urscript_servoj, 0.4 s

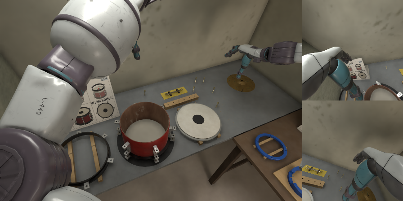R joints 67 116 -57 127 43 -40 84, 537 -627 320, 32 -4 -95, 80 -52 29, 119, tips 21 -14 152, 30 130 154, 6 130 154. L joints 131 14 -82 81 -109 91 -114, 799 -116 533, 0 0 -100, -100 0 0, 119, tips 21 13 152, 30 -130 154, 6 -130 154. Torso joints 478. Base. Camera 323 218 877, 47 -47 -75, -71 -70 0
servoj([1.1776, 2.0217, -0.9888, 2.2238, 0.7584, -0.7008, 1.4740]) # right
rq_move(0) # right
set_thumb([0.021, -0.014, 0.152]) # right
set_index([0.030, 0.130, 0.154]) # right
set_middle([0.006, 0.130, 0.154]) # right
servoj([2.2874, 0.2443, -1.4264, 1.4147, -1.8988, 1.5806, -1.9965]) # left
rq_move(0) # left
set_thumb([0.021, 0.013, 0.152]) # left
set_index([0.030, -0.130, 0.154]) # left
set_middle([0.006, -0.130, 0.154]) # left
set_torso([0.478])
set_base([0.000, 0.000, 0.0000])

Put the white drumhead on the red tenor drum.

servoj([1.2963, 1.9156, -1.0378, 2.3147, 0.9483, -0.9656, 1.2780]) # right
set_thumb([0.021, -0.013, 0.152]) # right
set_middle([0.006, 0.130, 0.155]) # right
servoj([2.2872, 0.2444, -1.4267, 1.4157, -1.8992, 1.5806, -1.9956]) # left
set_base([0.000, 0.000, -0.0003])
